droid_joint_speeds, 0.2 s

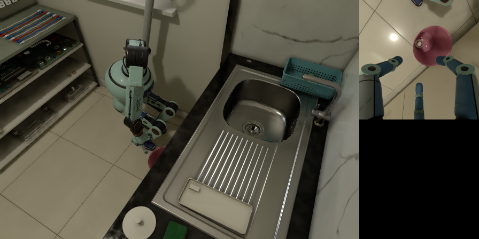R joints 59 49 111 49 25 -118, 211 -365 501, 7 12 -99, 97 22 10, 79, tips 0 -48 147, 41 24 147, -41 24 147. Torso joints 55. Base. Camera 768 -987 1714, -29 57 -77, 90 44 -1

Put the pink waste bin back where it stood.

done
